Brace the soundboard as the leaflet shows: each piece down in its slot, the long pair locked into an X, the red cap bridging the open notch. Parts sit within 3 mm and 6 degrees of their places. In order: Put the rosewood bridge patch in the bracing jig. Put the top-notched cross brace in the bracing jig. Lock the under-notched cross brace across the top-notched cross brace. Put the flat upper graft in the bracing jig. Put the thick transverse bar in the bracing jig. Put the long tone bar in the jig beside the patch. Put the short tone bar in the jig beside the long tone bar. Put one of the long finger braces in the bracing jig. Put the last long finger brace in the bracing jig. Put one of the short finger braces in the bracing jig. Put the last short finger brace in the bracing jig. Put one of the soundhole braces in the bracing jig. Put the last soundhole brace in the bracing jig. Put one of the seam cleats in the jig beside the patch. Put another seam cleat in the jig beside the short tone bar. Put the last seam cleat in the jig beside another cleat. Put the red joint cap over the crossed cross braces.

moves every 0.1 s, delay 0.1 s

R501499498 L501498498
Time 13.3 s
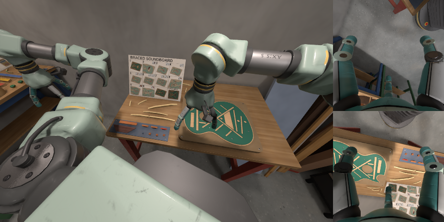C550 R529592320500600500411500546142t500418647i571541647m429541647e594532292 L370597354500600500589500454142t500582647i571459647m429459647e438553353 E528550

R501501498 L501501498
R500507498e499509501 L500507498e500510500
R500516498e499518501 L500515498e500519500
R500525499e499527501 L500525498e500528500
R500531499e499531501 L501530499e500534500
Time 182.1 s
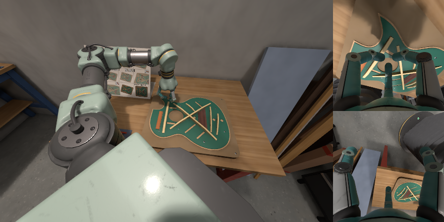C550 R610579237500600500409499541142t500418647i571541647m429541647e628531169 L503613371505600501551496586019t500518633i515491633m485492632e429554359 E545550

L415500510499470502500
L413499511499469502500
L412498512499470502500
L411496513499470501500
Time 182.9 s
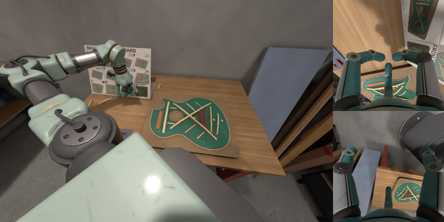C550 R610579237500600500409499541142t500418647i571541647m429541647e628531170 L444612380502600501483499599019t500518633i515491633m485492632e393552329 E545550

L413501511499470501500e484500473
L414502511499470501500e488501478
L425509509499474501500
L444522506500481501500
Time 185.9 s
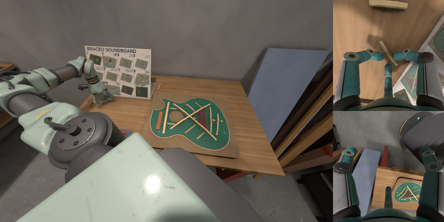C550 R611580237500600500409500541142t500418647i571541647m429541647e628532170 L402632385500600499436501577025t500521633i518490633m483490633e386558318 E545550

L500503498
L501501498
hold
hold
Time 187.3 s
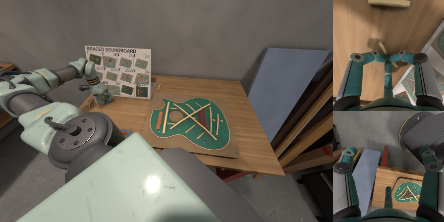C550 R611580237500600500409499541142t500418647i571541647m429541647e628532170 L402633385500600499436500577008t500512634i510493634m490494634e386558318 E545550

L500498498t500498498i498502498m502502498
L500495498t500495498i497503496m505504497
L500491498i497503496
L500487498
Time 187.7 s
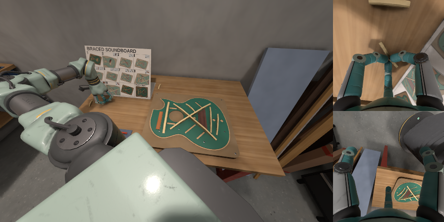C550 R611580237500600500409499541142t500418647i571541647m429541647e628532170 L402633385500600499436501577006t500513633i507494633m492494633e386558318 E545550

L500483499
L500482499
L500483499
L500486499
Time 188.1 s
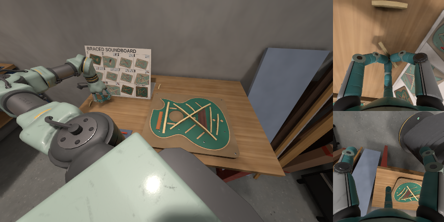C550 R611580237500600500409500541142t500418647i571541647m429541647e628532170 L402628385500600499437500577005t500513634i507494632m493495632e386556317 E545550

L500490499
hold
hold
hold
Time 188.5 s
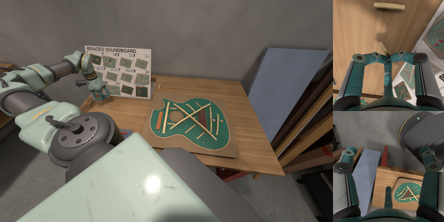C550 R611580237500600500409499541142t500418647i571541647m429541647e628532170 L402625385500600499436500577005t500513634i507494632m493495632e386555317 E545550

L504483496500503500500
L512470492500508500500e498493496
L532466483500522501500e498491495
L552472475500535502500
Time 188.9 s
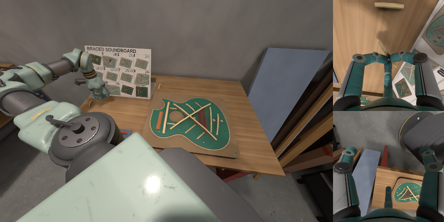C550 R611580237500600500409500541142t500418647i571541647m429541647e628532170 L404621384500600499439501579005t500513634i507494632m493495632e385554316 E545550

L567484471500546503500
L572493470500550503500
L574498470500552502500e510497519
L575500470500552502500e515500527
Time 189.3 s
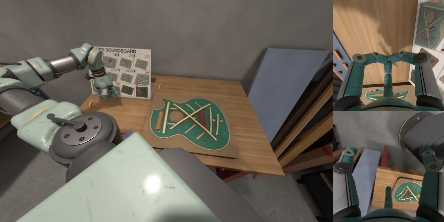C550 R611580237500600500409499541142t500418647i571541647m429541647e628532170 L423615376496600501480499598005t500513634i507494632m493495632e386551317 E545550

L574500469500552502500e520502533
L574499468501552502500e524504538
L574499468501552501500
L574499469502552501500
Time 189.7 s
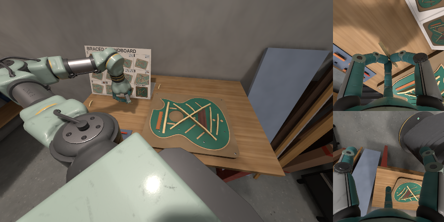C550 R610580237500600500409500541142t500418647i571541647m429541647e628532170 L448615366494600504540499592005t500513634i507494632m493495632e391551327 E545550

L575500471502551501500
L576500473502551501500
L575498475502551500500
L574497476502552500500
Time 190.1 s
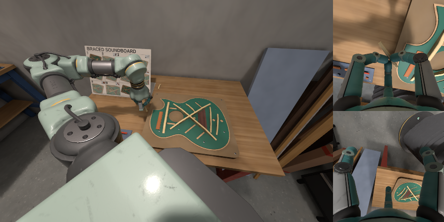C550 R610580237500600500409500541142t500418647i571541647m429541647e628532170 L473615357496600509585499553005t500513634i507494632m493495632e405554343 E545550

L574497474502552499500
L574498471503552499500e577508540
L573499467503552498500
L572500464503552498500
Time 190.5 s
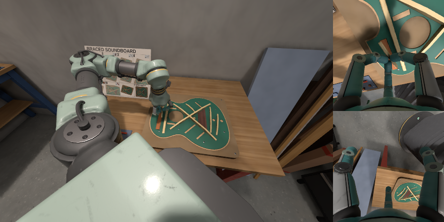C550 R610580237500600500409500541142t500418647i571541647m429541647e628532170 L498615348503599512600498495005t500513634i507494632m493495632e428558359 E545550

L572500462502552498500
L570502462501549498500
L556511469501539498500
L538520477501526498500
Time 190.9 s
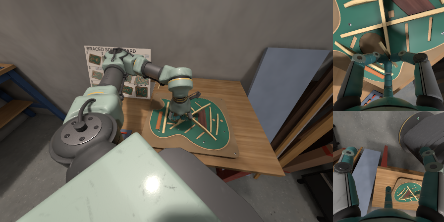C550 R610580237500600500409499541142t500418647i571541647m429541647e628532170 L523615337511599510579497439005t500513634i507494632m493495632e456559367 E545550

L519522487
L507517494500506499500
L500511498
L498507499
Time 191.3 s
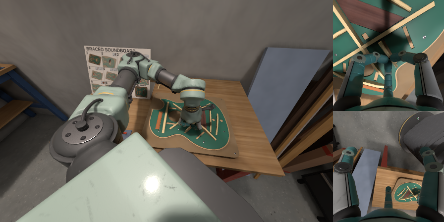C550 R610580237499600500409499541142t500418647i571541647m429541647e627532169 L533621331514599508563497423005t500513634i507494632m493495632e467563367 E545550

hold
L499501500
hold
L499499500
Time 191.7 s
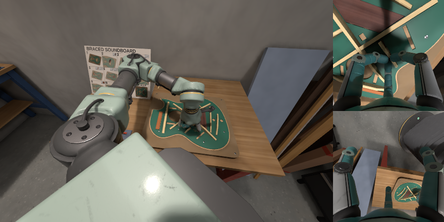C550 R610580237500600500409499541142t500418647i571541647m429541647e627532169 L533623331515599508563497422005t500513634i507494632m493495632e467564367 E545550

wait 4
L498499500
hold
hold
hold
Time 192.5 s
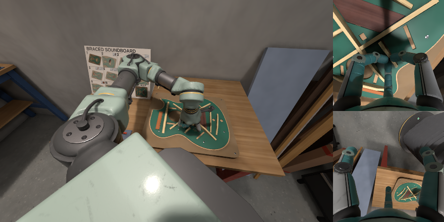C550 R610580237500600500409499541142t500418647i571541647m429541647e627532169 L532623331515599508563497422005t500513634i507494632m493495632e467564367 E545550

L499502501497500497500
L498504502494501495500
L498505502
L498504501
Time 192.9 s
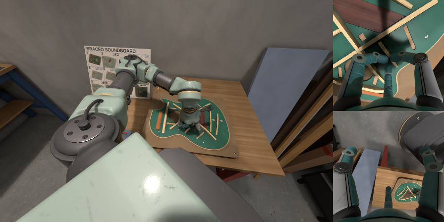C550 R610580237499600500409499541142t500418647i571541647m429541647e627532170 L532624331518598504562492422005t500513634i507494632m493495632e464565367 E545550

L500503499
L502502498
L502502497499500499500
L501501497498500498500
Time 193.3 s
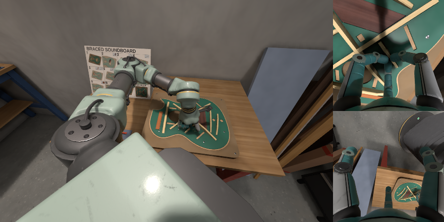C550 R610580237500600500409499541142t500418647i571541647m429541647e627532169 L533626331519598502562490422004t500513634i506495632m493495632e462567367 E545550

L498501499497500497500
L497501500497501497500
L495501500497501497500
L495500499496501498500
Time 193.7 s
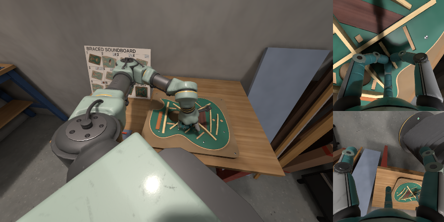C550 R610580237500600500409499541142t500418647i571541647m429541647e627532169 L533627331522598499561486422004t500513634i506495632m493495631e459568366 E545550

L497500499495500501500
L498501500493500504500
L499502501492500507500
L500502501492500507500
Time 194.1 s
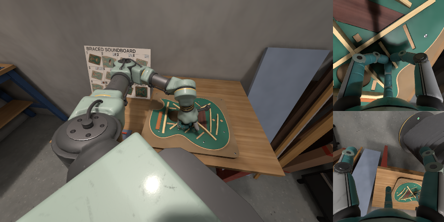C550 R610580237499600500409499541142t500418647i571541647m429541647e627532169 L532627331520598493561482423004t500513634i506495632m494495631e457568366 E545550

L500501501495500506500
hold
hold
hold
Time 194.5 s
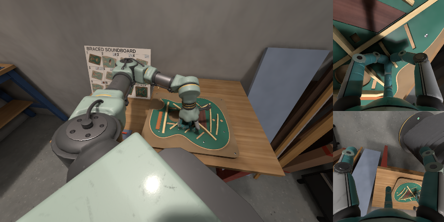C550 R610580237500600500409499541142t500418647i571541647m429541647e627532170 L532627331514598487562481424004t500513634i506495632m494495631e459568366 E545550

hold
L499500500t500497497i500501499m500501499
Lt500502498i505499500m495498500
Lt500505499i508497501m492496501
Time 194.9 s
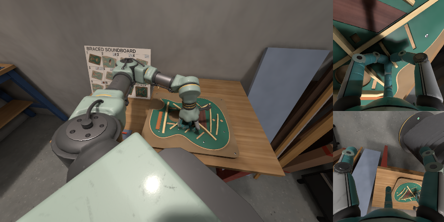C550 R610580237500600500409499541142t500418647i571541647m429541647e627532170 L532628331514598487562481424004t500513634i507495632m493495631e459568366 E545550

Li509496501m492496501
Li505497501m495498501
hold
hold
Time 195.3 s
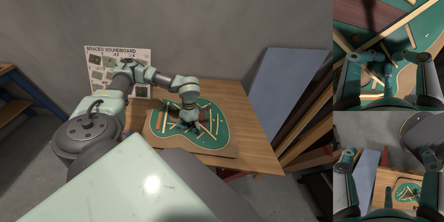C550 R610580237500600500409499541142t500418647i571541647m429541647e627532169 L532628331514598487562481424019t500518633i515491633m485491632e459568366 E545550

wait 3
L499497499
L499494499
L499491499
L498486500
L497475501500499500500
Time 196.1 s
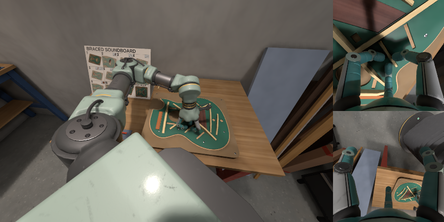C550 R610580237500600500409499541142t500418647i571541647m429541647e627532169 L532626331514598487562481424019t500518633i515491633m485491632e459568366 E545550

L493464506501497501500
L481465524504492504500
L469474544506487507500
L464486562508483509500
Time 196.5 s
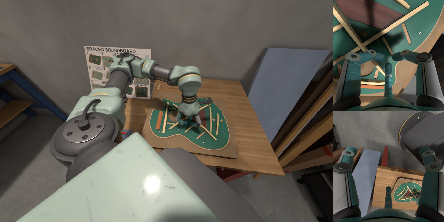C550 R610580237499600500409499541142t500418647i571541647m429541647e627532169 L530617334513599489565483426019t500518633i515491633m485491632e457562367 E545550

L466494573508481511500
L472498579508480512500
L478499582508480512500
L482500583507480512500
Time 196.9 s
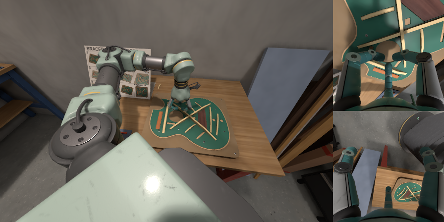C550 R610580237500600500409499541142t500418647i571541647m429541647e628532169 L519614357503600500580497440019t500518633i515491633m485491632e447556366 E545550

L484501585507481513500
L483500587506481513500
L481497588506481513500
L473495585505484512500
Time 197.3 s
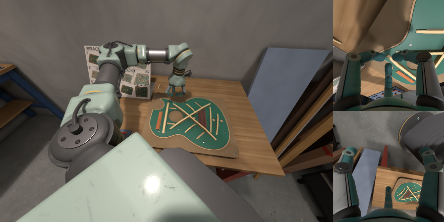C550 R610580237500600500409499541142t500418647i571541647m429541647e628532169 L513615385488599505591513460019t500518633i515491633m485491632e451553366 E545550

L463495579504487510500
L453497571
L450502562502496503500
L458515547
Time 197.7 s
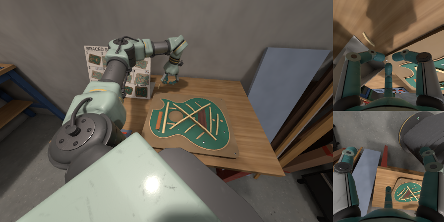C550 R610580237500600500409499541142t500418647i571541647m429541647e627532169 L502614412476597505594525476019t500518633i515491633m485491632e459550367 E545550

L471527532
L484528517
L493520507
L497511501
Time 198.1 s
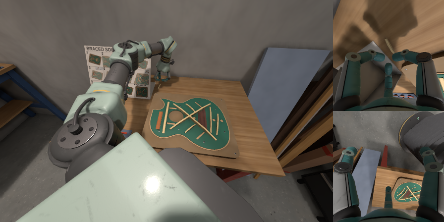C550 R610580237500600500409500541142t500418647i571541647m429541647e628532169 L490621425475597505594526477019t500518633i515491633m485491632e462554367 E545550

L499506499
hold
hold
hold
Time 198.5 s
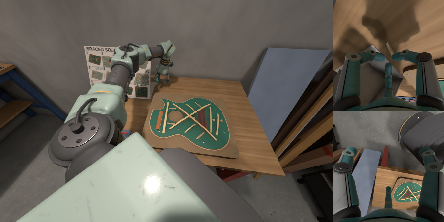C550 R610580237500600500409499541142t500418647i571541647m429541647e627532169 L490624426475597506594526477019t500518633i515491633m485491632e461556367 E545550

L500499499
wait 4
L500498498
hold
hold
L499498498
hold
hold
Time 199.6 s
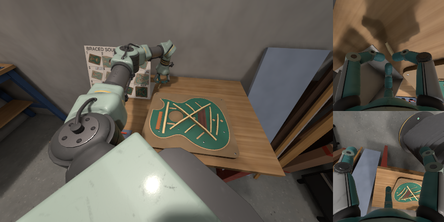C550 R610580237500600500409499541142t500418647i571541647m429541647e627532169 L490624426475597506594526477019t500518633i515491633m485491632e461556367 E545550

hold
L497506499t500503500i503499500m497498501
L495514499
L494518499500499500500
L494517499m499499500
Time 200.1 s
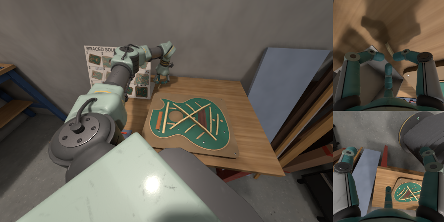C550 R610580237500600500409499541142t500418647i571541647m429541647e627532169 L489626426475597506594526477023t500520633i517490633m483490633e461557367 E545550

L497512499
L498508499
L500504499
L500503499
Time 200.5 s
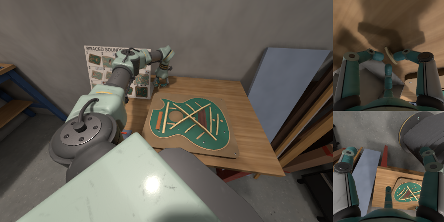C550 R610580237500600500409499541142t500418647i571541647m429541647e628532169 L488631426475597506594526478025t500521633i518490633m482490633e461560367 E545550

hold
hold
hold
hold
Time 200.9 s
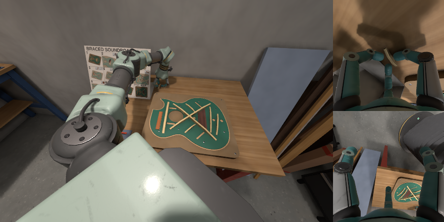C550 R610580237500600500409499541142t500418647i571541647m429541647e627532169 L488633426475597506594526478025t500521633i518490633m482489633e462561367 E545550

Lt500494500i495502500m504503500
hold
L499498499i495502500m505503500
Lt500496500i495503500m505503500
Lt500496500i496503500m505503500
